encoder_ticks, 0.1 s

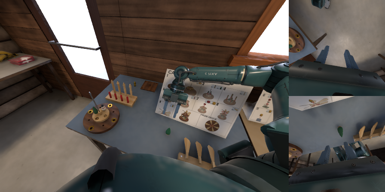R joints 92 62 -105 107 -63 80 80, 357 -238 139, -36 33 -87, -67 -75 0, 44. L joints 25 106 -17 110 107 -93 27, 328 469 284, 0 0 -100, -20 98 0, 50. Torso joints 395. Base. Head -17 43. Camera 108 -24 548, 69 -21 -69, -29 -96 0
3092,2759,851,3260,1326,2961,2958,44,2330,3254,1857,3304,3263,989,2351,50,395,0,0,2048,1853,2542

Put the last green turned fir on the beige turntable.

3084,2857,846,3319,1309,2897,3062,44,2330,3254,1856,3304,3263,990,2351,50,396,0,0,2048,1851,2542
